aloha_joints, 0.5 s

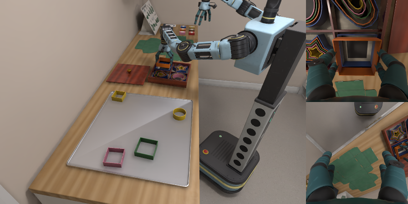R joints 96 30 -68 73 -92 115 134, 540 -180 1161, 0 0 -100, 0 100 0, 112, tips 19 -66 131, 19 66 131, -19 66 131, -19 -66 131. L joints 69 15 -58 53 -123 97 59, 608 157 934, 0 0 -100, 87 49 0, 93, tips 19 54 132, 19 -55 132, -19 -55 132, -19 54 132. Torso joints 730. Base. Camera -263 1132 1589, 56 -55 -63, -70 -71 0
[1.199, 0.269, -1.004, 0.922, -2.138, 1.688, 1.025, 0.83, 0.019, 0.054, 0.132, 0.019, -0.055, 0.132, -0.019, -0.055, 0.132, -0.019, 0.054, 0.132, 1.675, 0.525, -1.190, 1.283, -1.609, 2.009, 2.337, 1.00, 0.019, -0.066, 0.131, 0.019, 0.066, 0.131, -0.019, 0.066, 0.131, -0.019, -0.066, 0.131, 0.730, 0.000, 0.000, 0.000]

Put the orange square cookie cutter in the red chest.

[1.193, 0.277, -1.004, 0.934, -2.138, 1.687, 1.028, 0.70, 0.019, 0.045, 0.133, 0.019, -0.039, 0.134, -0.019, -0.039, 0.134, -0.019, 0.037, 0.133, 1.675, 0.525, -1.190, 1.283, -1.609, 2.010, 2.337, 1.00, 0.019, -0.066, 0.131, 0.019, 0.066, 0.131, -0.019, 0.066, 0.131, -0.019, -0.066, 0.131, 0.730, 0.000, 0.000, 0.000]
